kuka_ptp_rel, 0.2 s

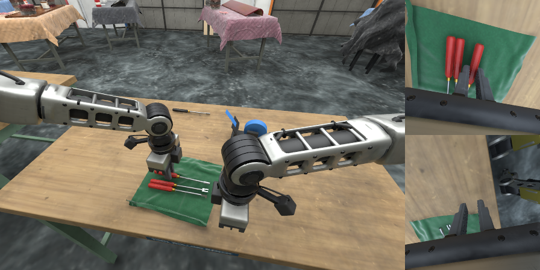R joints 81 26 -98 125 76 -84 19, 291 -51 911, 0 0 -100, -99 16 0, 20. L joints 93 30 -116 99 89 -65 -33, 429 121 875, 0 0 -100, 98 -20 0, 13. Torso joints 444. Base. Camera 123 4 1323, 73 3 -68, 5 -100 0

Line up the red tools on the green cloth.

L: PTP_REL {A1 0.63, A2 0.54, A3 0.26, A4 1.01, A5 0.22, A6 -0.54, A7 0.74}
L: GRIP(0.1)
